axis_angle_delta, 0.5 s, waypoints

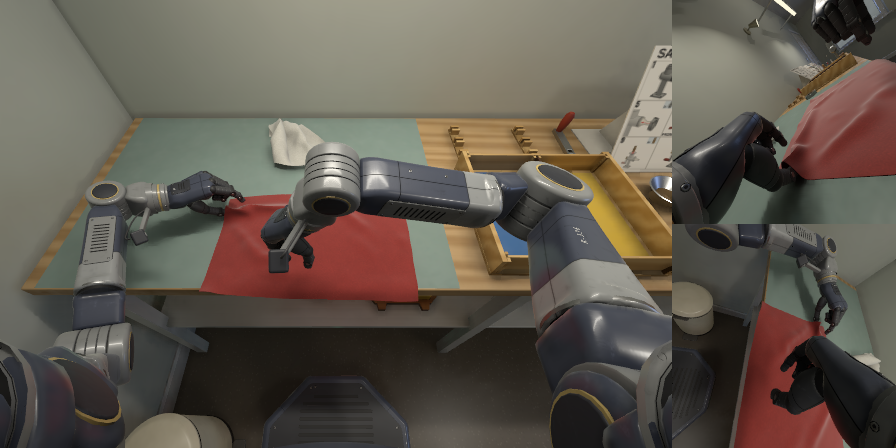R 353 75 961, -8 -19 -98, 42 89 -20, 17, tips 15 24 124, 16 69 125, 6 43 75, -10 40 66, -22 39 59. L 538 250 890, 23 -57 -79, -30 73 -62, 21, tips 15 -22 124, 15 -72 125, 6 -43 74, -10 -41 66, -22 -39 59. Base. Head 0 55. Camera 106 1 1429, 57 0 -82, 0 -100 0

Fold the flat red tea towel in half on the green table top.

right position: 0.0 0.1 0.1; gripper: 1.8; thumb: 0.0 -0.1 0.0; index: 0.0 0.0 0.0; middle: 0.0 0.0 0.0; ring: -0.1 0.0 0.0; little: 0.0 0.0 0.0
left position: 0.2 -0.5 0.1; rotation: 0.58 -0.22 0.78 0.3; gripper: 2.1; thumb: 0.0 0.0 0.0; index: 0.0 0.0 0.0; middle: 0.0 0.0 0.0; ring: 0.0 0.0 0.0; little: 0.0 0.0 -0.1
base: 0.0 0.0 0.0
head: 0.0 -0.5
